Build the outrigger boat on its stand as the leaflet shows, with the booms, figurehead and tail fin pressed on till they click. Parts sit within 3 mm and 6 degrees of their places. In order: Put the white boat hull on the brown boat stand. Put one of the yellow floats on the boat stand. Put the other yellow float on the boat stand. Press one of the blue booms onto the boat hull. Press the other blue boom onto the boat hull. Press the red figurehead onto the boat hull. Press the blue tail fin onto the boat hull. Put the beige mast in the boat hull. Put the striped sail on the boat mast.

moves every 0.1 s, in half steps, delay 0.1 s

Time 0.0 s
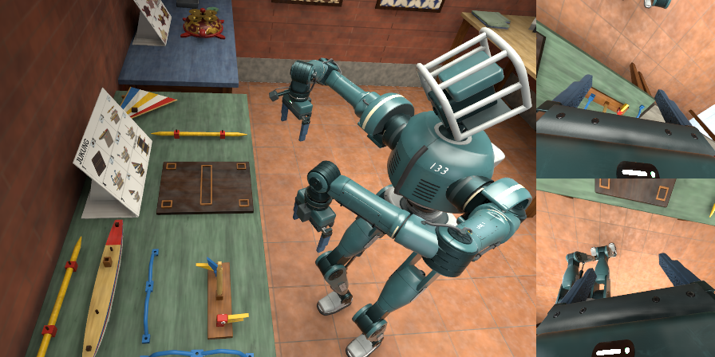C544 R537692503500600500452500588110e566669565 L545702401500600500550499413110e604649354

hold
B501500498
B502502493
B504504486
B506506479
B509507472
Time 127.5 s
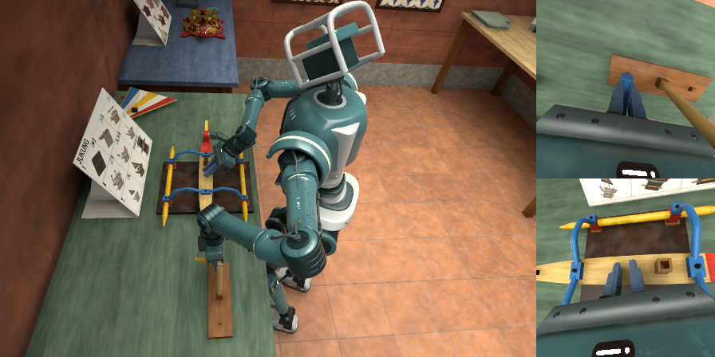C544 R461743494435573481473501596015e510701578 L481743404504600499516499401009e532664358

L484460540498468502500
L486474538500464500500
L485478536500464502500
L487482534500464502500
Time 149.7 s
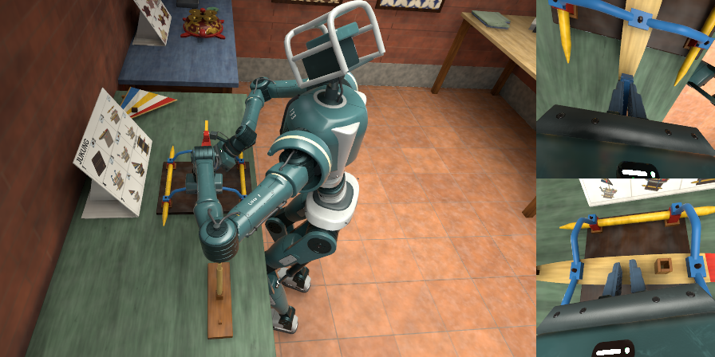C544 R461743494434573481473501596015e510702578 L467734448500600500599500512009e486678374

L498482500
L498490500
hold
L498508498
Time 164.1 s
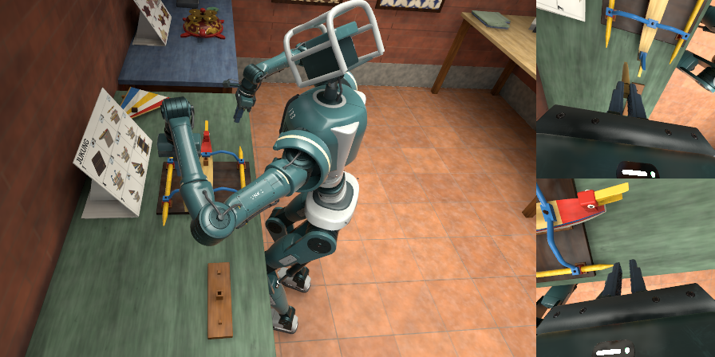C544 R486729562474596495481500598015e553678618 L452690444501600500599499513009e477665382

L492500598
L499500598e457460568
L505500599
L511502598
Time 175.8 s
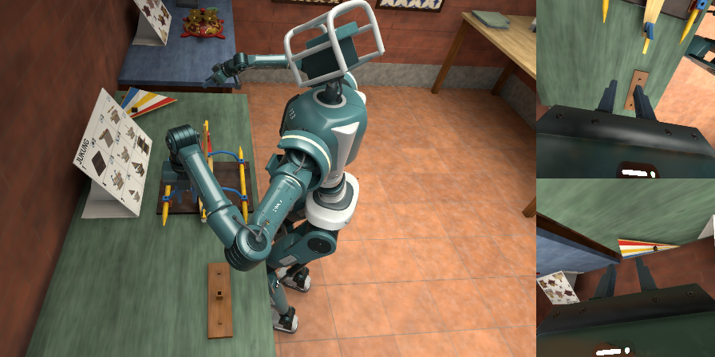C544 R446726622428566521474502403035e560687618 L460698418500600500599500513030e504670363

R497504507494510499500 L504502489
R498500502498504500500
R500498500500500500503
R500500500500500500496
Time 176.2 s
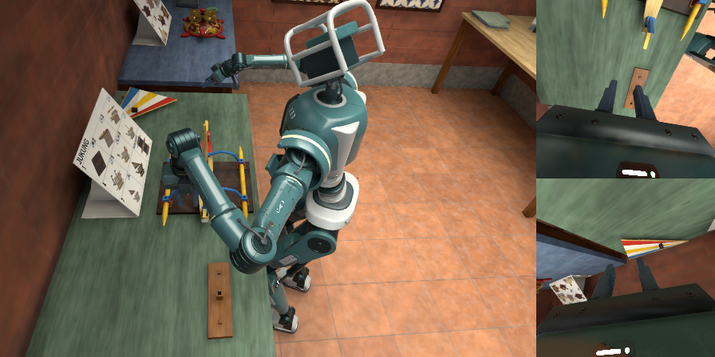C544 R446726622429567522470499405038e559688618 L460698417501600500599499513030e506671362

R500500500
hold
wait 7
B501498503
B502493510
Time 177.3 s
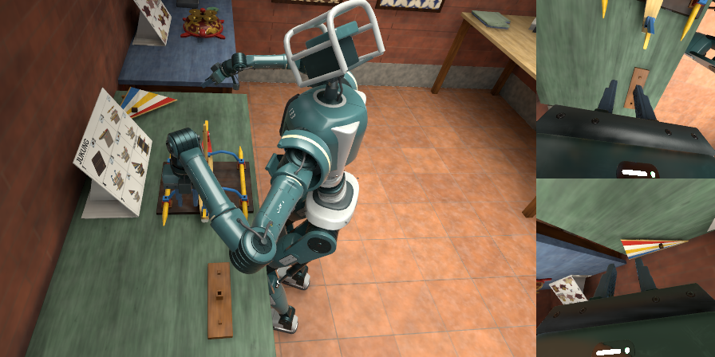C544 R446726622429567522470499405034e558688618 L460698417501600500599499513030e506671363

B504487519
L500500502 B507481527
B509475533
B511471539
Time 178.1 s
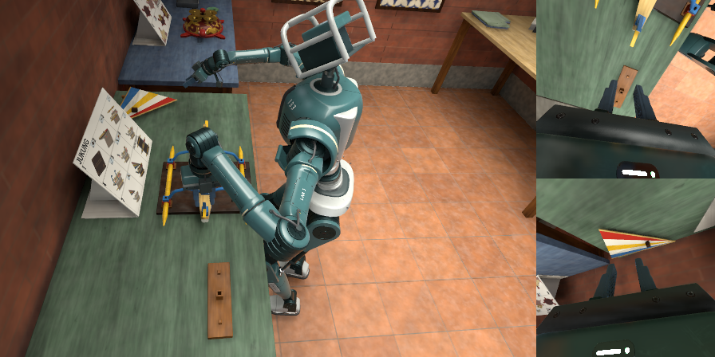C544 R420726618426567508489499401034e529688636 L474698419500600500595499531030e531671376

B514464551
B513466549
B513467546
B512470541
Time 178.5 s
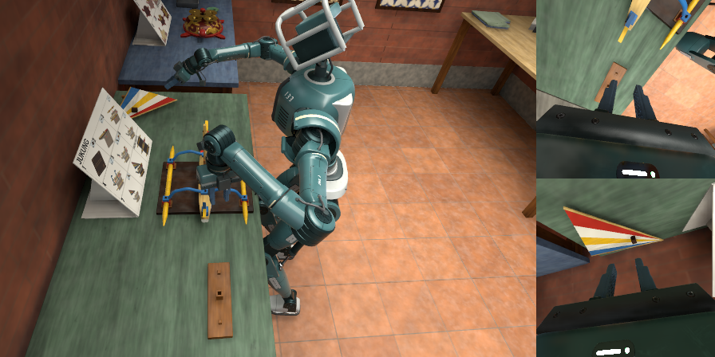C544 R401726611426567497503499400034e507688645 L483698422500600500589500545030e546671388

B510475536
B507480529
B505485522
B503490514
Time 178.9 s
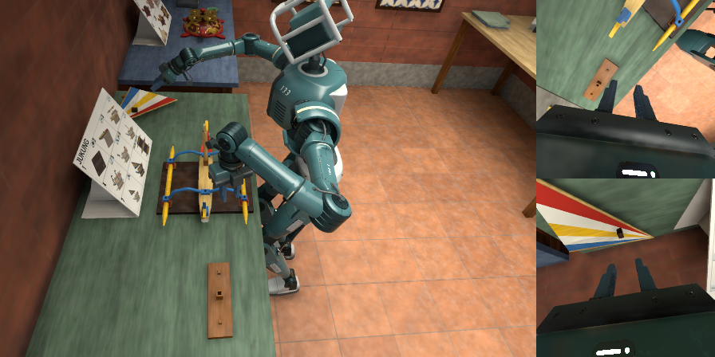C544 R388726605427567489514499401034e492688649 L490698426500600500584499554030e554671396

hold
hold
hold
hold
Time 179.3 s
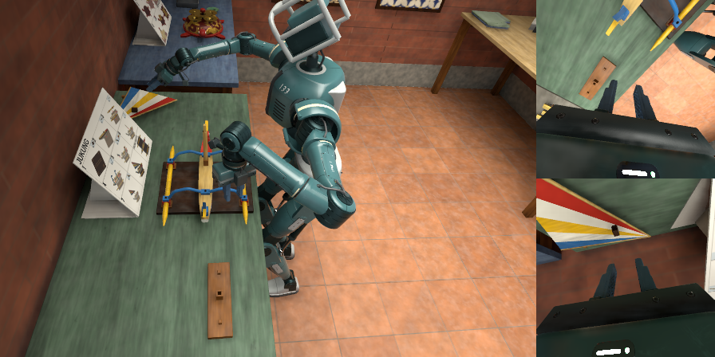C544 R387726604427567489515499401034e491688650 L491698426500600500584499555030e555671397

hold
hold
hold
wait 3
R484518501
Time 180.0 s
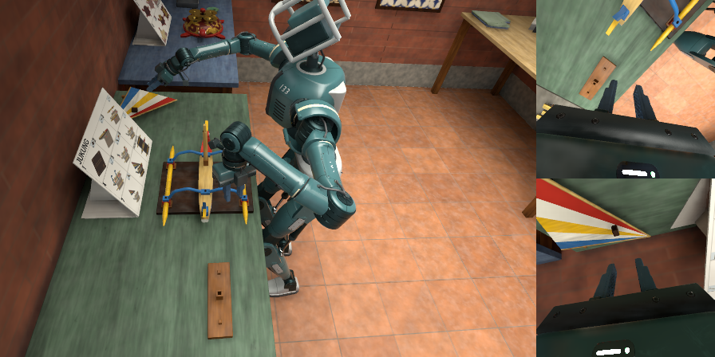C544 R387726604427567489515499401034e491688650 L490698426500600500584499555030e555671397

R466538505
R450562505
R440576507500500500503
R438586505
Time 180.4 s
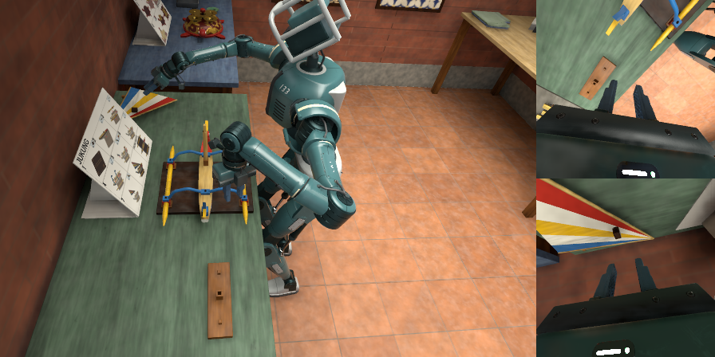C544 R378737605427567488515499401034e485693643 L491698426500600500584499555030e555671397

R442586504
R456570503502500502495
R472548502
R486524501
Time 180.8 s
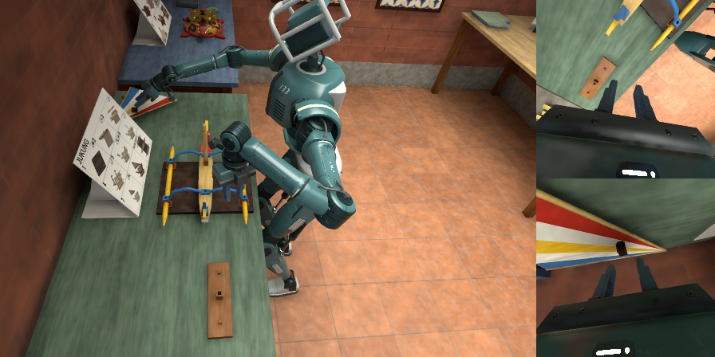C544 R368751606427567489515500401032e478699633 L490698426500600500584499555030e555671397

R496508501500502500500
hold
hold
hold
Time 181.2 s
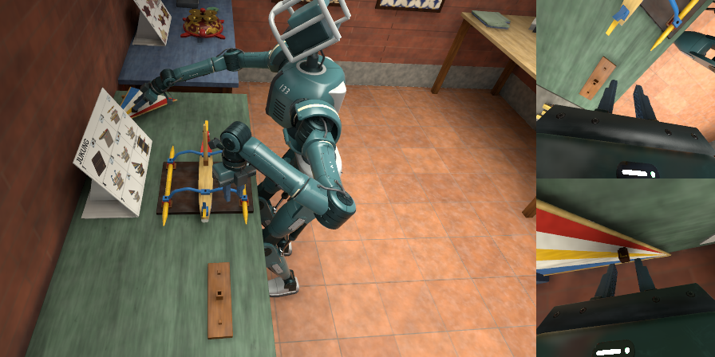C544 R367753606426567489514500401032e478699632 L491698426500600500584499555030e555671397

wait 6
R496502499
R493506497500500500503
R493512495
R493516497500498500495
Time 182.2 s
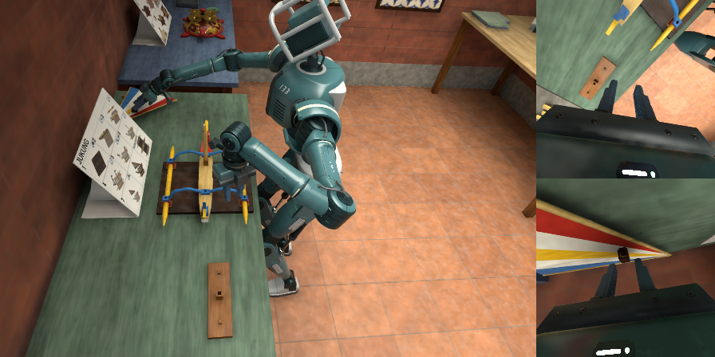C544 R367754606426567489514500401035e477700630 L491698426500600500584499555030e555671397

R494518499
R494516499500500500500
R496514499
R498510498
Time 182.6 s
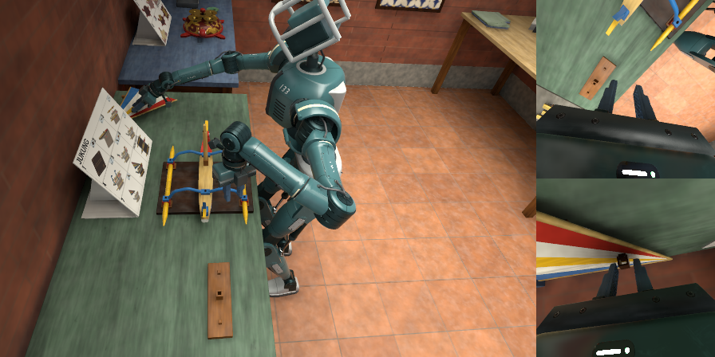C544 R365757606427567489515500401027e475701628 L490698426500600500584499555030e555671397

hold
hold
hold
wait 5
R498500502500500500494
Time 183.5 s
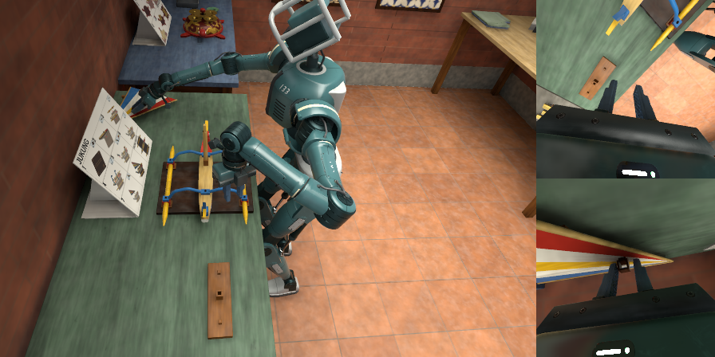C544 R365758605427567489515500401027e475702627 L491698426500600500584499555030e555671397

R499500504500500500473
hold
hold
hold
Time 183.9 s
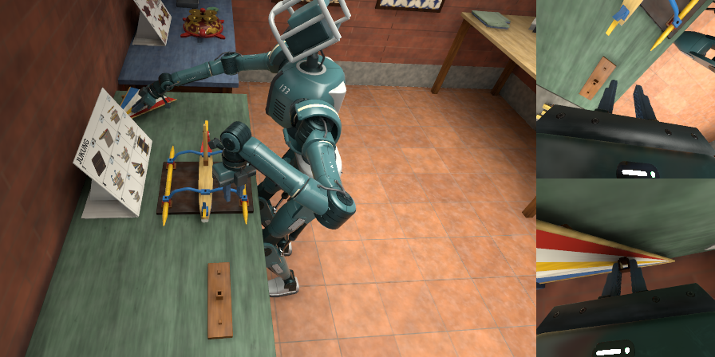C544 R365758606427567489515500401016e475701627 L491698426500600500584499555030e555671397

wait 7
R500486500
R502472502
R504456501
R511448502
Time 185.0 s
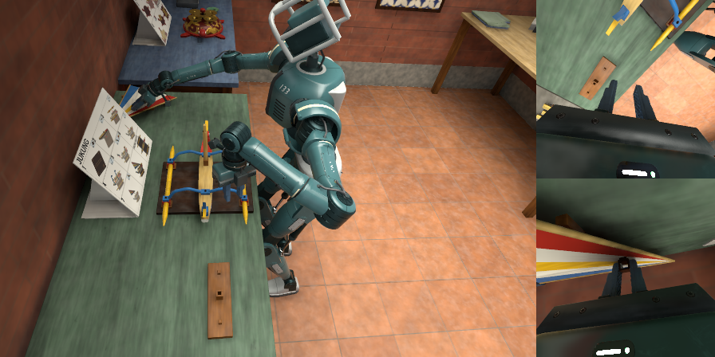C544 R366752606426567489515500401016e476699630 L490698426500600500584499555030e555671397

R517444502
R521448504e516472535
R521462502
R516474501
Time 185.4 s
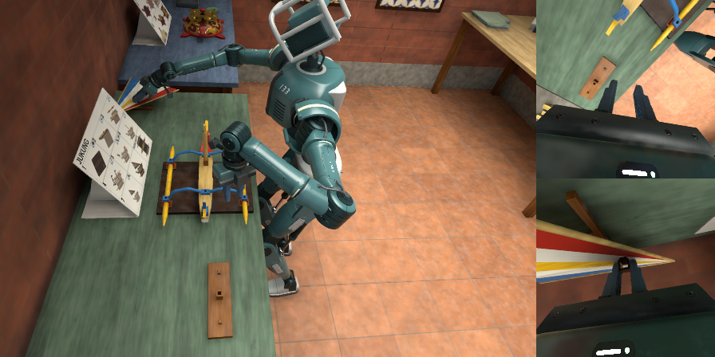C544 R369743607426567489515500401016e479694637 L491698426500600500584499555030e555671397

R510488500
hold
hold
hold
R500500500
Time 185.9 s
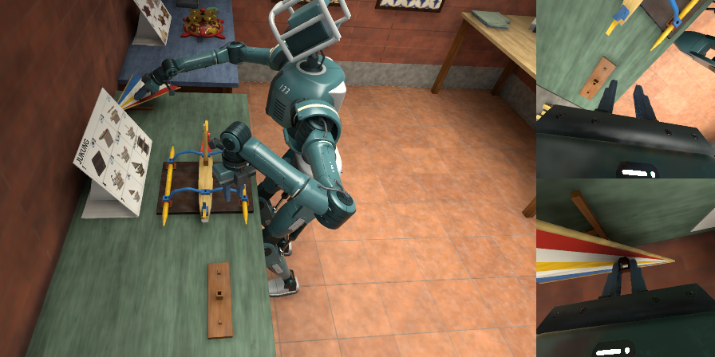C544 R371741607427567489515500401016e480694638 L491698426500600500584499555030e555671397

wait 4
R513484503504496501500
R529466504508492500500
R548444506515488501500
R559434506519482502500
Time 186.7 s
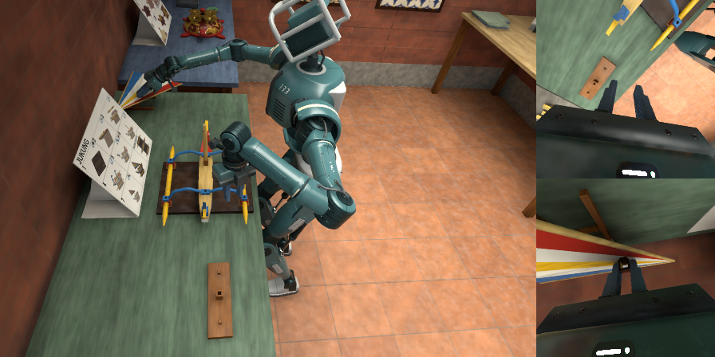C544 R376735607427567489520506402016e484691643 L490698426500600500584499555030e555671397

R561432507523478503500
R559438506525476503500
R549448502527476502500
R540456497527474502500
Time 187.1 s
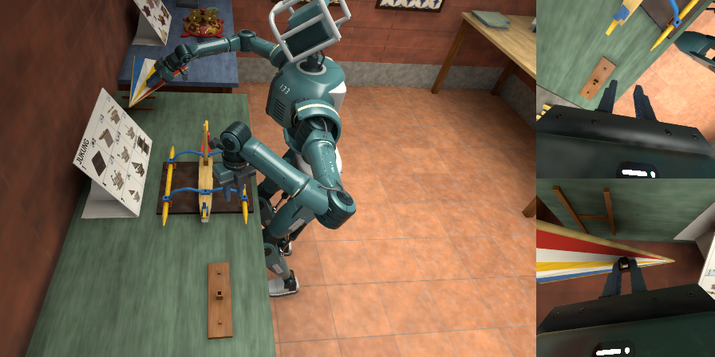C544 R389720608427567489537526411016e493684652 L491698426500600500584499555030e555671397

R532466495527474500500
R529468494527474502500
R529472492527474502500
R528474490527476502500
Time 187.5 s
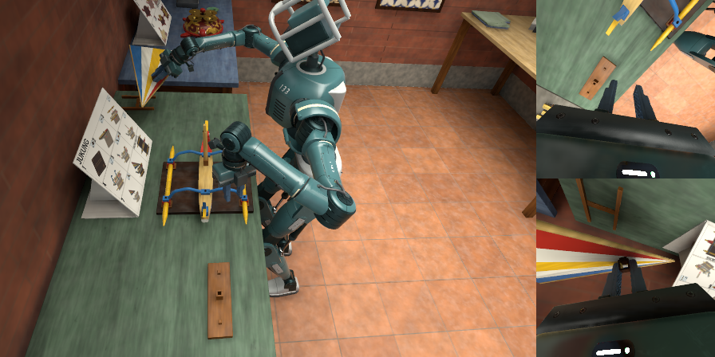C544 R395714607428568489552543426016e496680655 L491698426500600500584499555030e555671397

R526476488527476502500
R524474489527474502500
R525476491527474502500
R525476491527474502500
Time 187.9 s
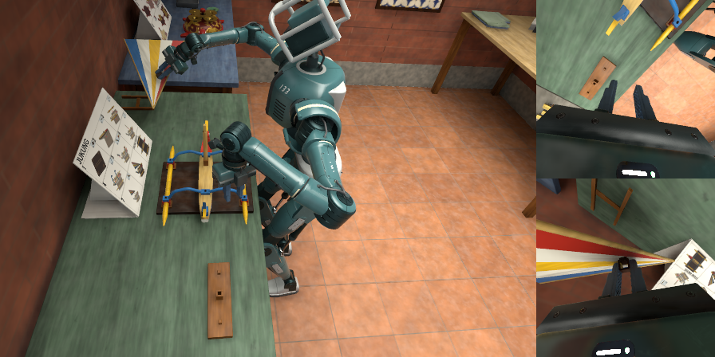C544 R401709604428569490563557447016e498678656 L491698426500600500584499555030e555671397

R524478489527474502500
R524478489525474503500
R526478486525474503500
R526478486528474504500
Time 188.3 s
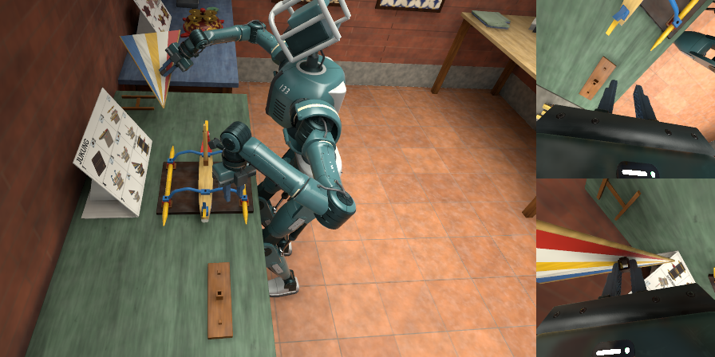C544 R405705602429570489569565468016e500676657 L490698426500600500584499555030e555671397

R525478484528474504500
R523480485527474502500
R523482485527474502500
R521484485527476502500
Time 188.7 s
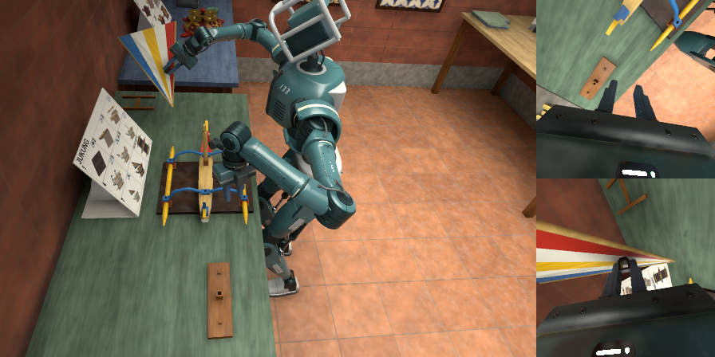C544 R411700598429570490570571499016e501675657 L490698426500600500584499555030e555671397

R521486485525476503500
R521486483525474503500e498488500
R519486484527474502500
R519486484527474500500
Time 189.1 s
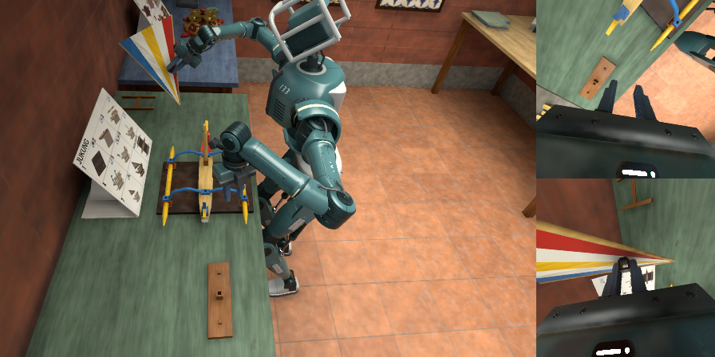C544 R415697595430571491568570522016e500673657 L491698426500600500584499555030e555671397

R519488482525474501500
R519490482525472503500
R518490480525472503500
R520490479527474502500
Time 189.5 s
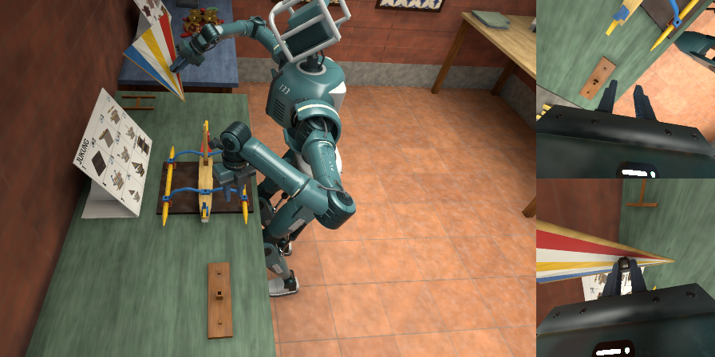C544 R419695591431572490560564548016e499672657 L491698426500600500584499555030e555671397

R518492478527474502500
R518492478527474502500
R517492476525474503500
R517494476525474503500
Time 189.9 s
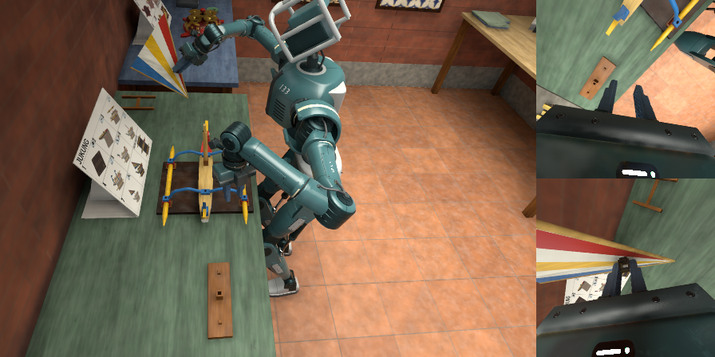C544 R423693586431572491547554570016e497671655 L490698426500600500584499555030e555671397

R517494474525474503500
R517492474525472501500
R516494470525472501500
R518496468525474503500
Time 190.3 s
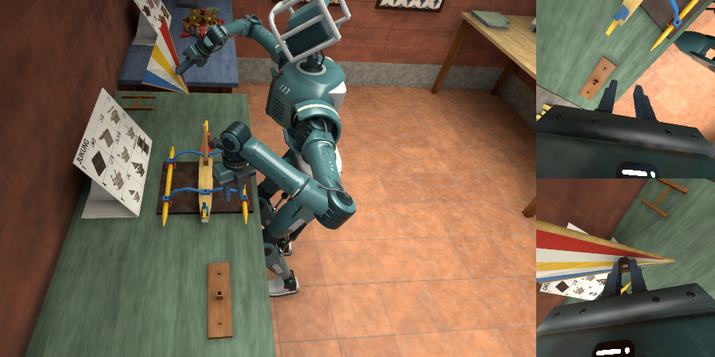C544 R426692581432573490531540587016e493669653 L491698426500600500584499555030e555671397

R517496466525474503500
R518496461527472502500e473482479
R521498455527472502500
R525498445525474503500
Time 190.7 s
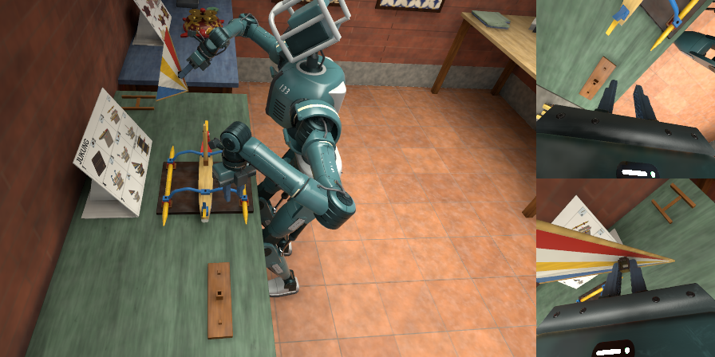C544 R431691571432573492509520598016e487666648 L491698426500600500584499555030e555671397

R528498431521476502500
R533498415518478500500
R536498408516482501500
R535500407516484501500
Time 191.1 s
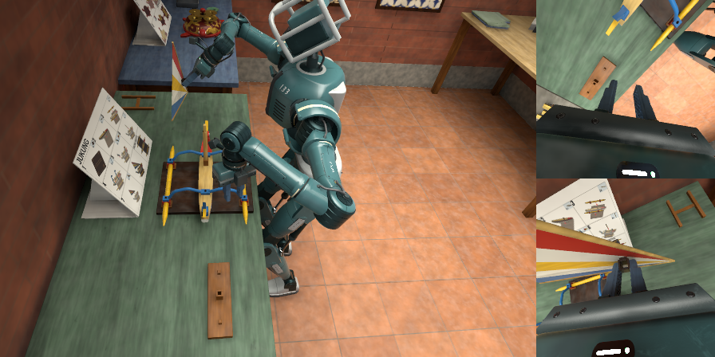C544 R437691556433574492496508600016e475662635 L490698426500600500584499555030e555671397

R533502407513486501500
R534502409508490500500
R536502410
R537502408500498500500e472464398
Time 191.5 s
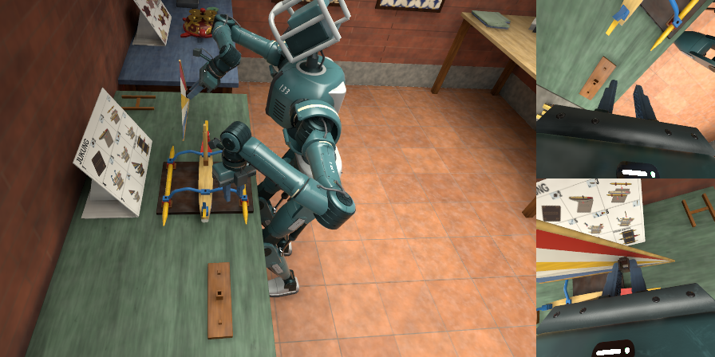C544 R444691537434574492489501599016e464658614 L490698426500600500584499555030e555671397

R540504410e484454397
R540504412
R543506413e500460398
R542506417
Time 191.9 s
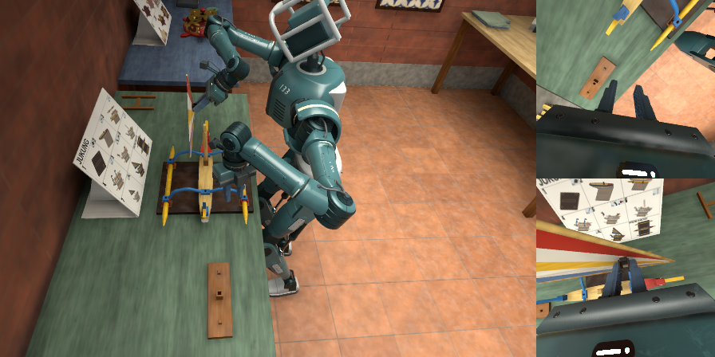C544 R453692518433574492489501599016e462649592 L490698426500600500584499555030e555671397

R539506436e508476423
R535508462e511480448
R519504484
hold
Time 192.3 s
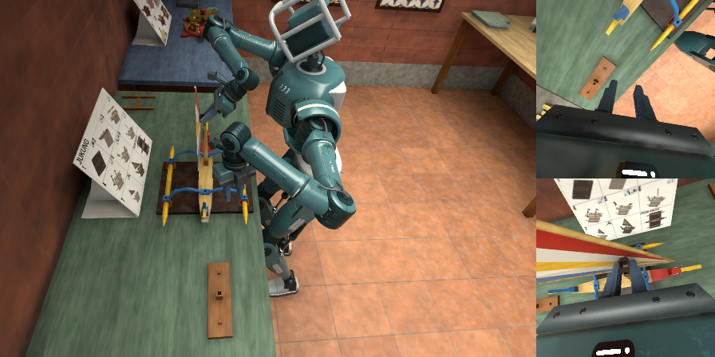C544 R460694508433574492489501599016e463645581 L491698426500600500584499555030e555671397

R500500500
hold
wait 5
R504502499
R506506499
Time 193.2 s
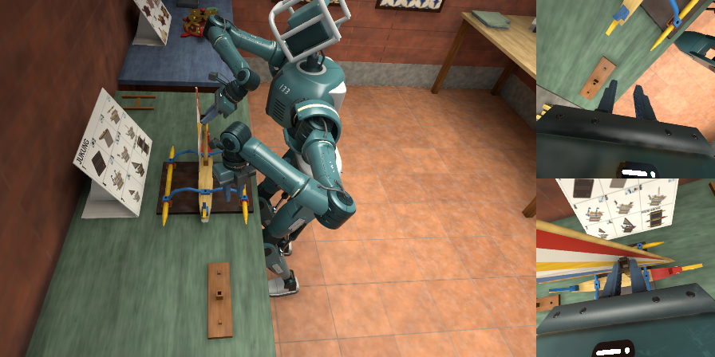C544 R460694508434574492488501599016e463645580 L490698426500600500584499555030e555671397

R505508497
R503508497
hold
hold
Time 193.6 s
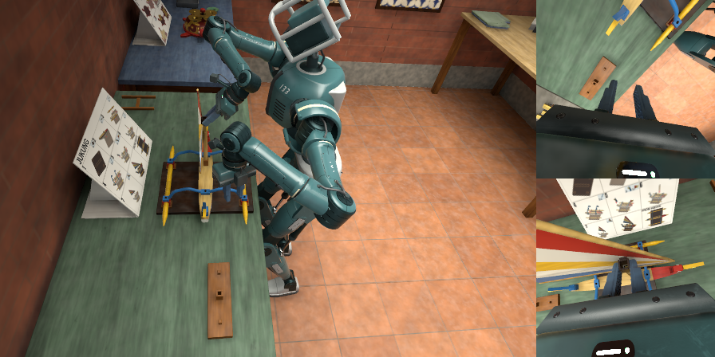C544 R461695508434574492488501599016e463646579 L490698426500600500584499555030e555671397

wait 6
R500502502
R500504502
R500508500
R500510500
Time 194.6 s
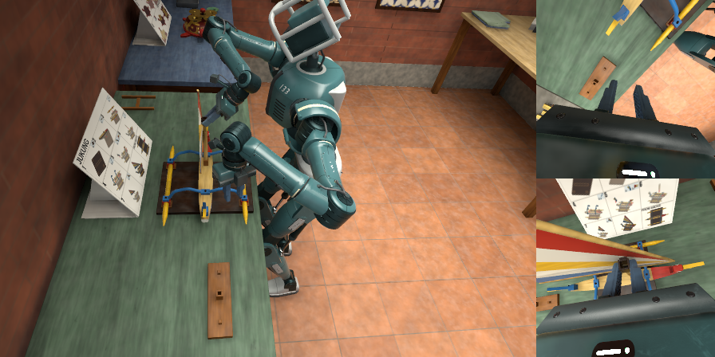C544 R461696508434574492488501599016e463646580 L491698426500600500584499555030e555671397

R500510500
R500510500
hold
hold
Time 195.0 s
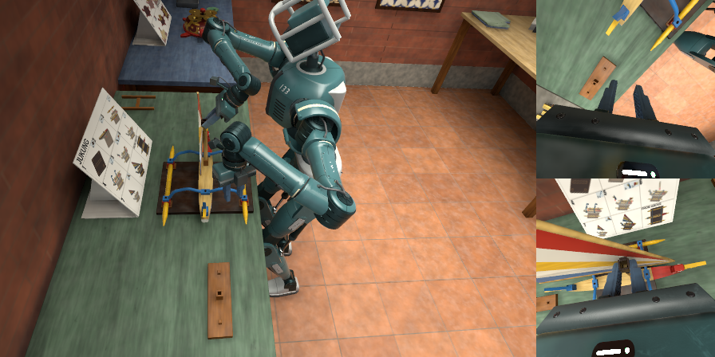C544 R461698508434574492488501599016e463647579 L491698426500600500584499555030e555671397

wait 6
R500506500
R500510500
R500514500
R500516500
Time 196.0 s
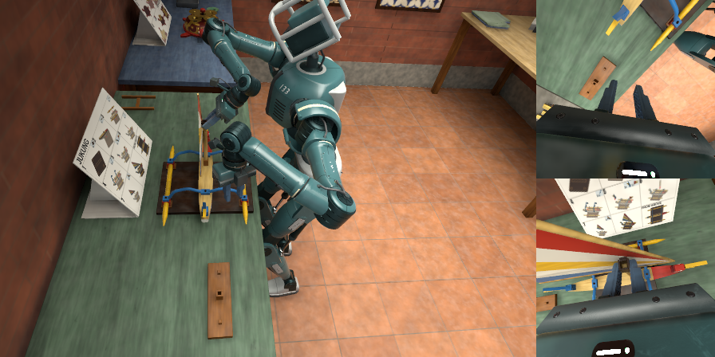C544 R461699508434574492488501599016e463648579 L490698426500600500584499555030e555671397

R502516500
R502514500
R500512500
R500510500
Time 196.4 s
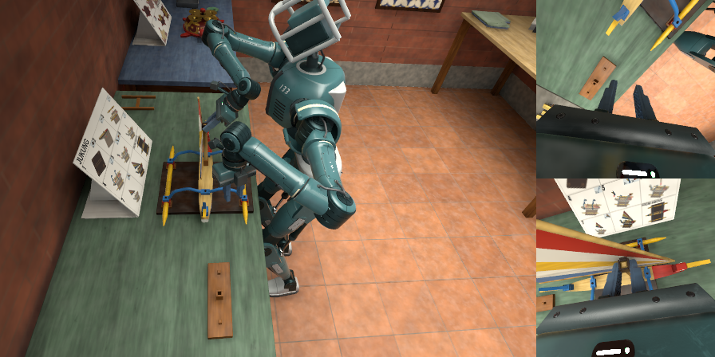C544 R461703508434574492488501599016e462649578 L491698426500600500584499555030e555671397

hold
hold
hold
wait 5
R500502500502500500524
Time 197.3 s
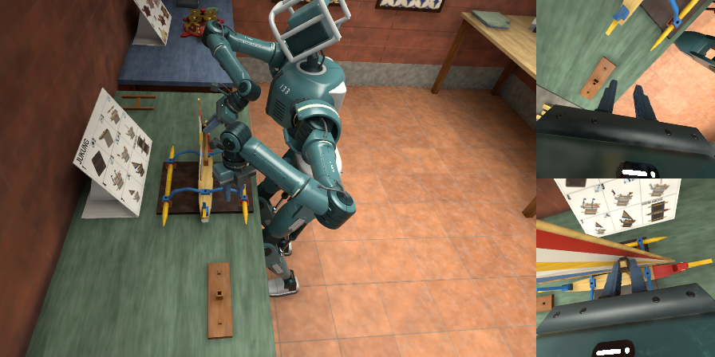C544 R461703508433574491488501599016e462649578 L491698426500600500584499555030e555671397

hold
hold
hold
hold
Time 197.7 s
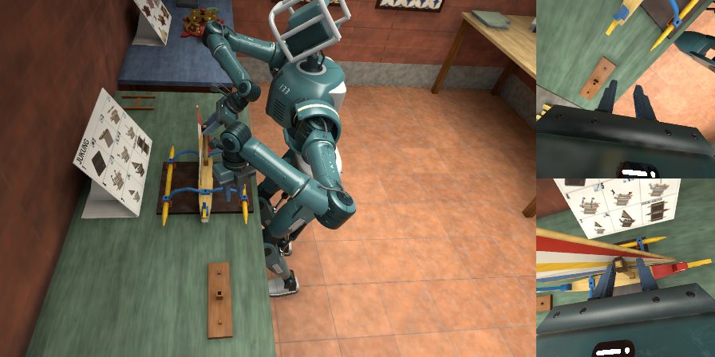C544 R461704508433574492488500599040e462649578 L491698426500600500584499555030e555671397

hold
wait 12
R513486501500500500505
R527470502500500498509
R543456511499500496500e517452502
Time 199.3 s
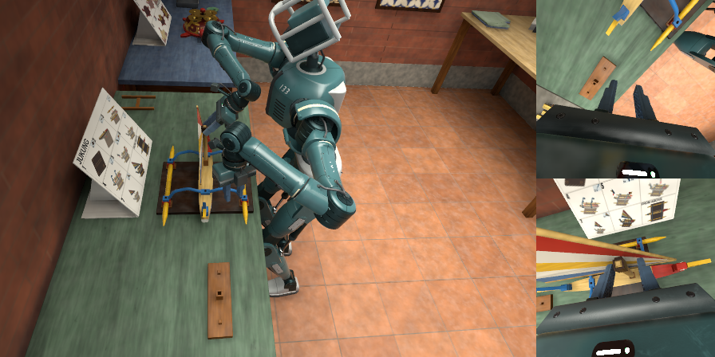C544 R463701508434574492488501599049e463648577 L490698426500600500584499555030e555671397

R547454527500500492500e520442516
R536466554501502487500
R519484578502502481500
R505498589503502477500
